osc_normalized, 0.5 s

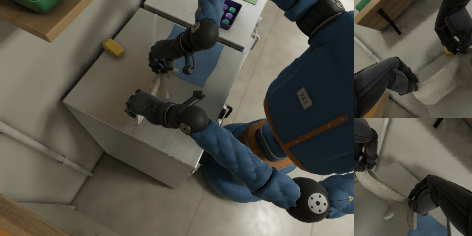R 552 -295 1022, 0 0 -100, 75 -66 0, 1, tips 18 42 121, 25 60 125, 6 59 124, -13 53 121. L 659 -180 1022, 22 -28 -93, -66 66 -35, 0, tips 16 -37 125, 24 -55 126, 6 -53 126, -13 -48 121. Camera 694 107 1618, -21 -34 -92, -94 32 9

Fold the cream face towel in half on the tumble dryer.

[0.000, 0.001, 0.000, 0.000, 0.000, 0.000, 1.00, 0.000, 0.000, 0.000, 0.000, 0.000, 0.000, 0.000, 0.000, 0.000, 0.000, 0.000, 0.000, 0.000, 0.001, 0.000, 0.000, 0.000, 0.000, 1.00, 0.000, 0.000, 0.000, 0.000, 0.000, 0.000, 0.000, 0.000, 0.000, 0.000, 0.000, 0.000]
